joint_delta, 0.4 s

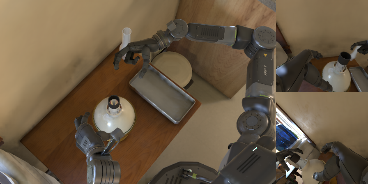R joints 64 83 -53 103 152 -38 11, 503 -271 994, -4 96 -28, 100 4 0, 74, tips 15 2 124, 24 91 126, 7 92 125, -10 40 67, -22 39 60. L joints 87 24 -55 109 62 -78 81, 507 -53 1004, -8 -60 -80, -99 14 0, 96, tips 15 8 124, 23 -102 125, 6 -102 125, -10 -40 66, -21 -39 60. Torso joints 179. Camera 351 158 1933, 9 -36 -93, -92 -39 6

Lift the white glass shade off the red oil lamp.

R501500500499500499500501t500500501i500500500m500500500r500500499l500500500 L497479487495479501514490t500492500i500507500m500507500r500500499l500500499
